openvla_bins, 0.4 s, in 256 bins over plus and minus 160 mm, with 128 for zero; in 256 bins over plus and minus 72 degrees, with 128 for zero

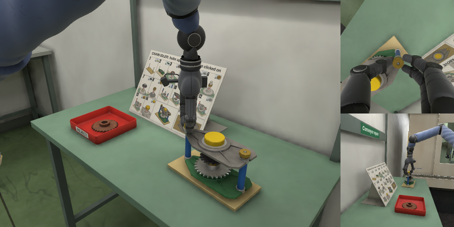R 58 31 871, 0 90 44, 0 -44 90, 24, tips 0 -24 176, 15 23 178, -15 23 177. Base. Camera 562, 0 -90 -44

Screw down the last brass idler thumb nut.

129 128 128 127 61 96 50 128 127 128 128 129 128 128 129 128 128 128 128
